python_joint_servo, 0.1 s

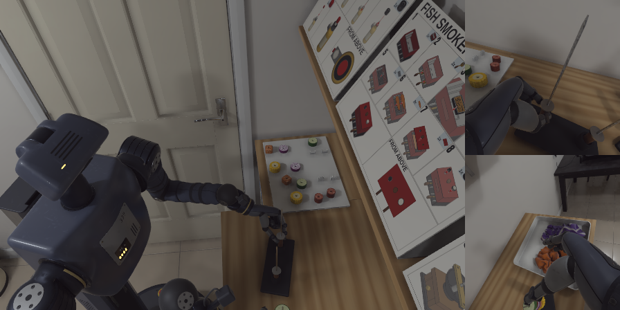R joints 95 48 -79 127 -125 96 -21, 540 -147 1177, 57 51 -64, 44 -85 -28, 96, tips 15 -12 123, 21 106 124, 4 106 125, -13 107 122, -28 104 102. L joints -14 20 3 129 14 -55 71, 486 241 931, 51 -57 -65, -75 -66 -1, 3, tips 15 -35 124, 16 -60 126, 7 -45 63, -10 -43 56, -22 -42 51. Torso joints 739. Base. Camera 594 -372 1967, -25 65 -72, 96 28 -8
right.servo_j([1.664, 0.841, -1.379, 2.225, -2.185, 1.669, -0.359])
right.gripper.move(0.096)
right.move_thumb(0.015, -0.012, 0.123)
right.move_index(0.021, 0.106, 0.124)
right.move_middle(0.004, 0.106, 0.125)
right.move_ring(-0.013, 0.107, 0.122)
right.move_little(-0.028, 0.104, 0.102)
left.servo_j([-0.240, 0.349, 0.053, 2.260, 0.246, -0.967, 1.240])
left.gripper.move(0.003)
left.move_thumb(0.015, -0.035, 0.124)
left.move_index(0.016, -0.060, 0.126)
left.move_middle(0.007, -0.045, 0.063)
left.move_ring(-0.010, -0.043, 0.056)
left.move_little(-0.022, -0.042, 0.051)
torso.move(0.739)
base.move(0.000, 0.000, 0.000)

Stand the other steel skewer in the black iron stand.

left.servo_j([-0.243, 0.347, 0.052, 2.259, 0.244, -0.964, 1.239])
left.gripper.move(0.000)
left.move_thumb(0.017, -0.051, 0.118)
left.move_index(0.019, -0.042, 0.119)
left.move_middle(0.007, -0.044, 0.063)
